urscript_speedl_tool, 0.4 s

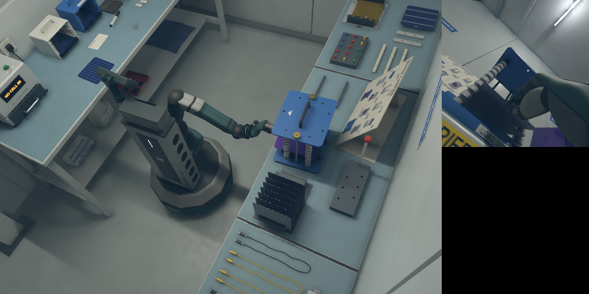R 44 1494 965, 89 13 -43, 13 -99 -5, 0, tips 15 40 124, 23 50 126, 5 50 125. Base. Camera 1564, -14 85 52, 99 16 0

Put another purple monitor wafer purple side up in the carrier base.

speedl(in_tool([-0.003, 0.001, 0.007, 0.00, 0.00, 0.00]), a=5)
rq_move(255)
set_thumb([0.000, 0.000, 0.000])
set_index([0.000, 0.000, 0.000])
set_middle([0.000, 0.000, 0.000])
set_base([0.000, 0.000, 0.000])
